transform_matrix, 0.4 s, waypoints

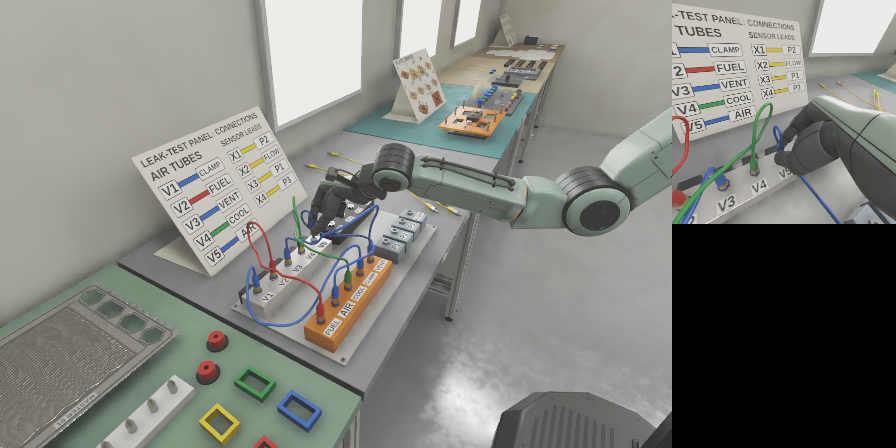R 800 234 941, 36 32 -88, 72 -70 4, 0, tips 19 46 148, 24 71 150, 8 54 76, -13 52 67. Base. Camera 374 808 1410, 45 -70 -55, -85 -53 -2
matrix: 0.597 0.718 0.358 0.800 0.645 -0.695 0.318 0.234 0.477 0.041 -0.878 0.941; gripper: 0.000; thumb: 0.019 0.046 0.148; index: 0.024 0.071 0.150; middle: 0.008 0.054 0.076; ring: -0.013 0.052 0.067
base: 0.000 0.000 0.000

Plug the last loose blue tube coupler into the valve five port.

matrix: 0.597 0.718 0.358 0.800 0.645 -0.695 0.318 0.235 0.477 0.041 -0.878 0.931; thumb: 0.023 0.072 0.137; index: 0.026 0.045 0.139; ring: -0.013 0.051 0.068
